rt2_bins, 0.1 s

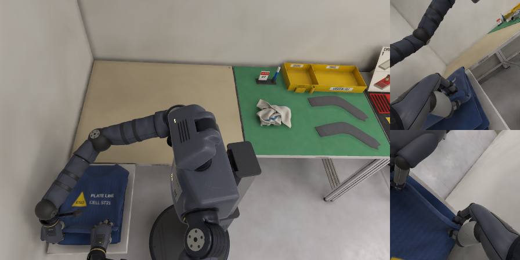R 594 1 104, 5 -44 -90, 15 89 -43, 3, tips 19 39 124, 22 58 126, 5 57 125, -13 52 122, -27 54 109. L 401 35 104, -7 -44 -90, 15 88 -44, 4, tips 14 -39 123, 22 -58 126, 4 -58 126, -13 -55 123, -28 -54 109. Base. Camera 215 396 1338, -18 -54 -82, -98 20 9

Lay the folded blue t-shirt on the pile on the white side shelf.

0 129 130 127 128 128 128 255 128 128 128 128 128 128 128 128 128 128 128 128 128 128 128 129 130 128 128 128 128 254 128 128 128 128 128 128 128 128 128 128 128 128 128 128 128 128 128 128
